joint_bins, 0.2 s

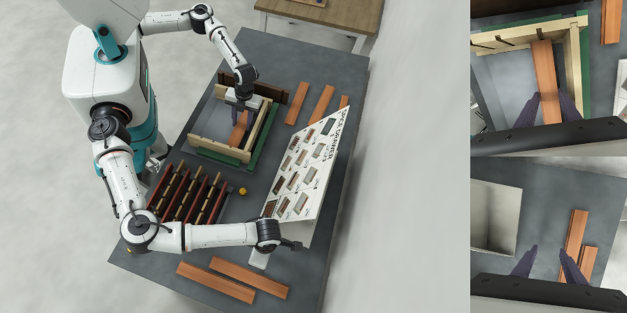R joints 100 76 -107 73 -86 83 26, 438 -577 42, 0 0 -100, -50 -87 0, 57. L joints 92 1 -97 73 97 -82 131, 464 -62 50, -4 -6 -100, 87 -49 -1, 47. Torso joints 360. Base. Camera 326 -767 1021, 8 50 -86, 99 -15 0

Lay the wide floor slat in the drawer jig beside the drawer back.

128 128 128 128 128 128 128 114 128 123 125 127 124 127 132 75 128 128 128 128
